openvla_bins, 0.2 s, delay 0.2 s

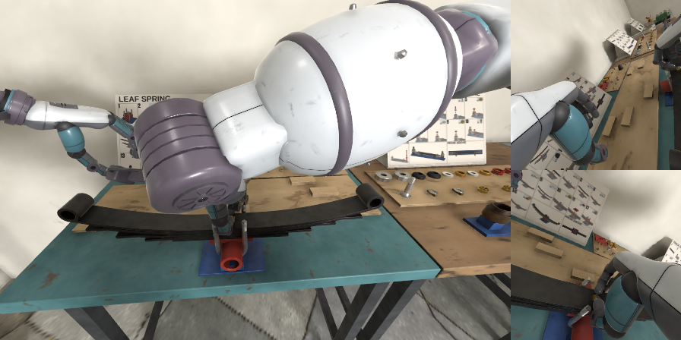R -50 102 410, 2 82 57, 26 -56 79, 2, tips 20 43 133, 27 74 136, 9 56 79. L -335 -26 483, 19 73 66, -69 57 -45, 57, tips 21 -19 153, 30 -97 155, 6 -96 155. Base. Head -4 31. Camera 396, 0 -86 -52

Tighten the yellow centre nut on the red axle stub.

128 128 128 128 128 128 0 129 128 128 128 128 128 128 128 128 128 128 128 128 128 128 121 128 128 128 128 128 128 128 128 128 128 128 128 128 128
